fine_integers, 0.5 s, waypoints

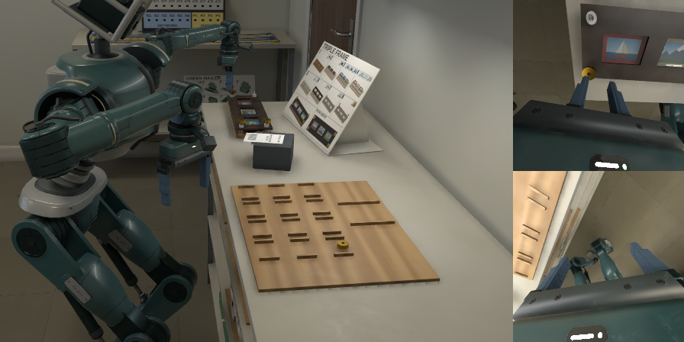R 320 -273 939, 0 0 -100, -44 -90 0, 110. L 177 769 884, 0 0 -100, 15 -99 0, 34. Base. Camera 684 -1461 1513, -16 91 -39, 98 19 3
31977,-27259,93933,30594,-7034,2,11000,17685,76916,88417,-31314,-2357,-16,3436,0,0,0

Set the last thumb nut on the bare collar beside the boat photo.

31964,-27267,93945,30598,-7034,10,11000,17356,75581,88601,-31341,-2372,-11,3436,3,-4,0
